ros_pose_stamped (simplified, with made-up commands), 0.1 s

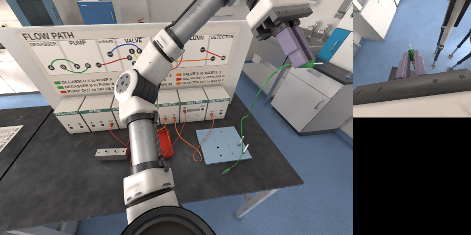R 484 -281 554, -75 -29 -59, -37 93 0, 11. Base. Head -8 44. Camera 251 -11 660, 71 -10 -69, -14 -99 0
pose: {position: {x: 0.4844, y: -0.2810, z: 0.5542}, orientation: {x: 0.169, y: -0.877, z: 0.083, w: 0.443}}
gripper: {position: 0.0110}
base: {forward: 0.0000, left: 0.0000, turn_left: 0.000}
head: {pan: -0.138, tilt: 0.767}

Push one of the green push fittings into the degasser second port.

pose: {position: {x: 0.4839, y: -0.2790, z: 0.5966}, orientation: {x: 0.239, y: -0.852, z: 0.125, w: 0.448}}
gripper: {position: 0.0000}
